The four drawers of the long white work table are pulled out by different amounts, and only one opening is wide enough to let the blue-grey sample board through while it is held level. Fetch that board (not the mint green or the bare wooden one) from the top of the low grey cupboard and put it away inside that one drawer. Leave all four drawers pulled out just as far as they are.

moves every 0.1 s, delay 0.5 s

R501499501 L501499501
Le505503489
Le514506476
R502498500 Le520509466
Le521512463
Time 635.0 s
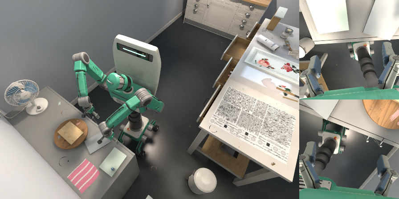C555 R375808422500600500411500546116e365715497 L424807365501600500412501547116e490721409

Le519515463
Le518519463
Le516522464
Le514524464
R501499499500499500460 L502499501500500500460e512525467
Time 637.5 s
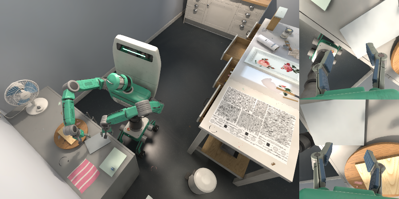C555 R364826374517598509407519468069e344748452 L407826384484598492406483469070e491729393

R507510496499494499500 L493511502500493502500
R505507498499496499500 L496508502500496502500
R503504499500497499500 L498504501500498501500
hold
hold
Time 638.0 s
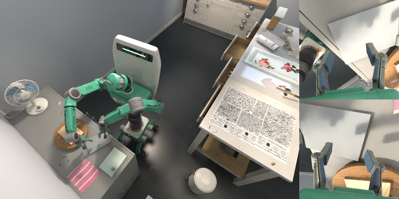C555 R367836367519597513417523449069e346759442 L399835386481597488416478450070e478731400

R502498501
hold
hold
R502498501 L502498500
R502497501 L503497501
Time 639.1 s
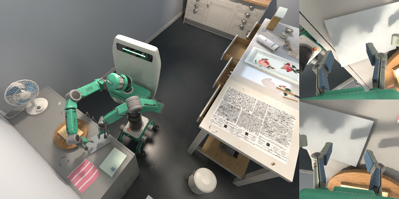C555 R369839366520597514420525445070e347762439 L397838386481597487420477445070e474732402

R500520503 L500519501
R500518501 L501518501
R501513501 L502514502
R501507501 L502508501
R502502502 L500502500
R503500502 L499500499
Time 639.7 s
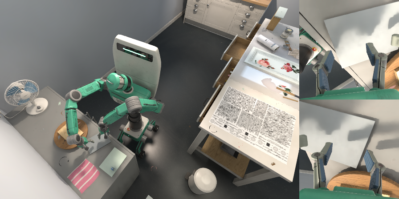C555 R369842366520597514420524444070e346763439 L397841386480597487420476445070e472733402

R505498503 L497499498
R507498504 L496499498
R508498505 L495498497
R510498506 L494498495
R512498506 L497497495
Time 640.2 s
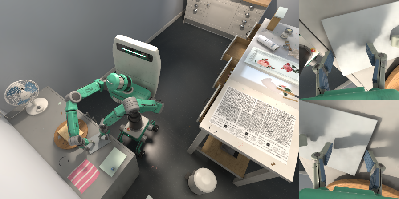C555 R369848367519597514420524444069e346765438 L397848386480597487420476445070e468736402

R515497505 L500495495
R517495504 L502493494
R517492504 L502489494498500503500
R516487505 L501482495e510495497
R515481506 L500476496
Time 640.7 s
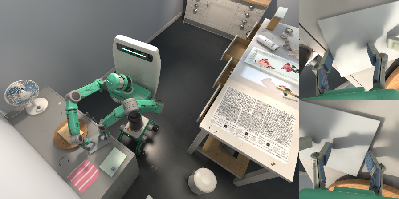C555 R370848367518598512420522445072e346763439 L396848386482598488420478445073e468737401

R513476506502502497500 L500471494498502503500
R512475507502505497500 L501469493498506503500
R512479508502509497507 L502473491499509503507
R512484510502511498500e497493507 L504480490499512503500
R513489510502513498500 L504486489499513503500
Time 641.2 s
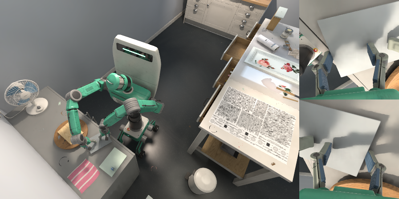C555 R372845367517598512419521445072e348761439 L399846385482598488419479445073e471735400

R513492510502513497500 L504489490499514503500
R514494510501513497500 L503491491499514503500e516508478
R515495509501513497500 L503492491499513503500
R515495509501513498500 L503493490499513503500
R515496510501513497500 L503494491499514503500
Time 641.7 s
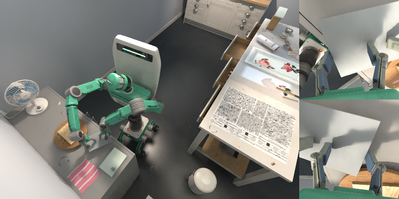C555 R374834369519598509413521455072e348755443 L402835384481598490413479455073e481731396

R515497510501514497500 L502494491499514503500
R515498510501513497500 L501494492500514503500
R516498509500513498500 L501495492500514503500
R516498508500513498500 L501495492499513504500e512514480
R516497508500513497500 L500495493499513504500
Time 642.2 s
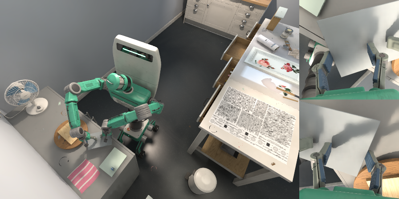C555 R376832372521598504405521477072e348749448 L407832380479598495405479477073e491734387

R516497508500513497500 L499496493500514503500
R517497508500514497500 L499497494500514503500
R517497507500513498500 L499497495500514503500
R518497507500513498500 L498496496500513503500
R518497506500513497500 L498496496500514503500
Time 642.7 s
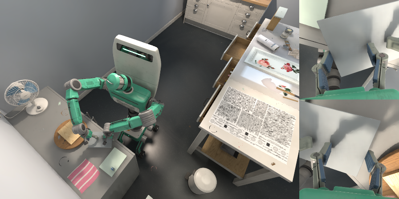C555 R379832376522598499402522501072e350743452 L411831376479598501402479501073e498738378

R518498505499514497500 L498496496500514503500
R517498505499513497500 L497496496500513503500
R516498504499511498500 L496497498501511503500
R514497503499508498500 L495497500501509503500
R511497501499504498500
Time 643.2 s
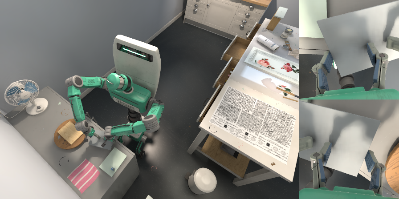C555 R383831379521598494406521525073e354737456 L414831372480598506406479525073e503744372

hold
R507498498498500497500
hold
hold
hold
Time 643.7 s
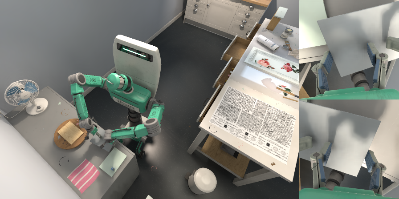C555 R387831382519598490413521544072e360732458 L416831368481598510413479544073e506749367

B499500501
B492502505
B479505514
R510496500 B463507524
B451509533
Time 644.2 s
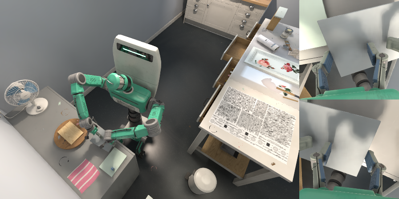C555 R387831383519598489414522546072e360732459 L416831368481598510413479545073e506749367

B444511537
B441511539
R509498497499500498500 B444510537
B452508533
B465506524
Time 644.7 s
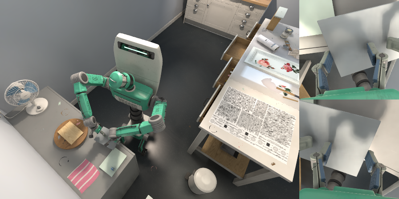C555 R398832388520597491412522541072e366732461 L427831374481598510411479541073e515749376

B480503514
B489503507
B486506510
B474512519
B461517528
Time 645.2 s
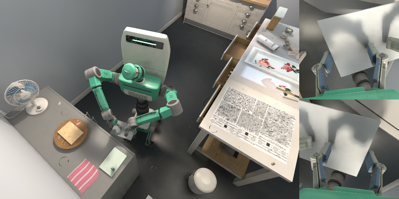C555 R429831404520598493407521530072e387731472 L459831394479598507407478530073e545749407

B451521534
B445523538
B446522538
B451519535
B461514528
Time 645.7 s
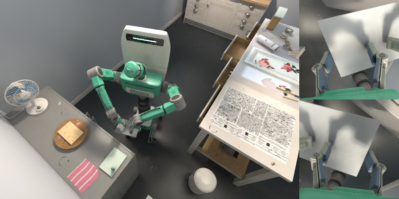C555 R438832409522597495406523525072e394732477 L469832401480598506405479524073e556749419

B473509519
B487504509
B490505507
B483512514
B470521524
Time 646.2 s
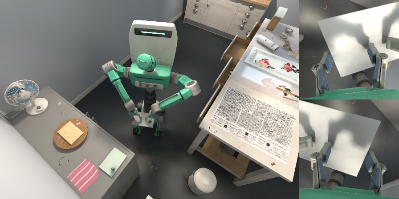C555 R472831428521598497403521513072e418731489 L504831424478598503403478512073e585749452

B460529532
B453533536
B450534538
B452531537
B459525532
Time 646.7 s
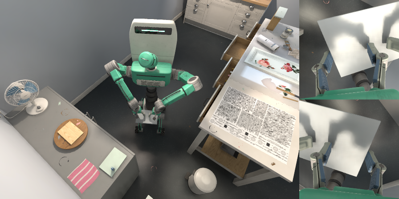C555 R480832435523597499403523508072e425732494 L512832432480598503402480507073e594749466

B468518524
B481510515
hold
hold
hold
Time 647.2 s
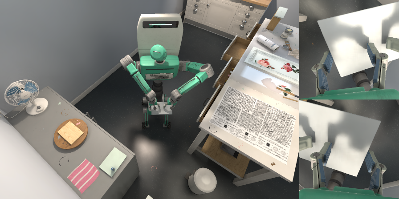C555 R517831457521598501402521495072e452731507 L549831458478598499403478495073e623749500

hold
hold
hold
hold
hold
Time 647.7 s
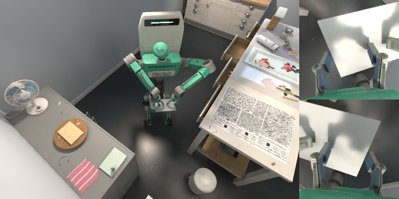C555 R522832462522598502403522492072e458732512 L554831465479598499403479491073e629749514

L492497501499500503500
hold
hold
B500501500
B496504503
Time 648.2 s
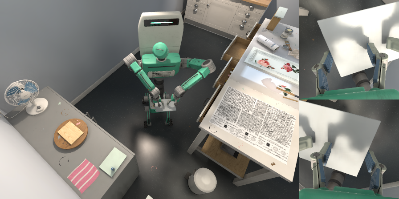C555 R523831463521598502403522492072e459732512 L555831466479598499403479491073e631749514

B489511508
B480519513
B471528518
B464535524
B458541528
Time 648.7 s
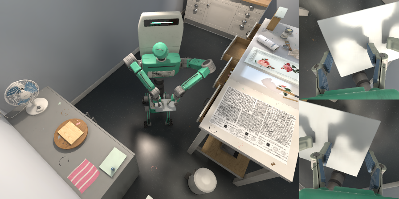C555 R523831463522598502403522492072e459732512 L555831466479598499403479491073e631749514

B453544531
B450545532
B449545533
B451544533
B454542531
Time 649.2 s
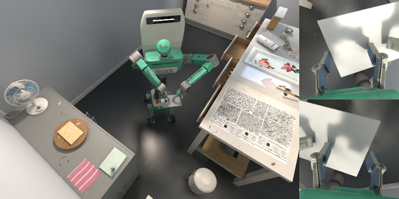C555 R541831477522598503404522486072e473731521 L573831482479598497403479485073e645749532

B459539528
B465533523
B472526518
B481518513
B490510507
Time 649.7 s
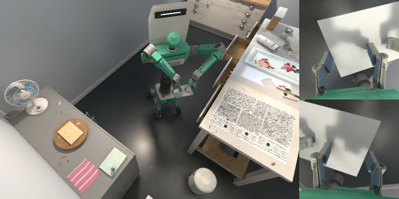C555 R575831508521598505406521474072e501731542 L606831516479598494406478474073e669749573

B496506504
B495510506
B490521510
B484533515
B478543521
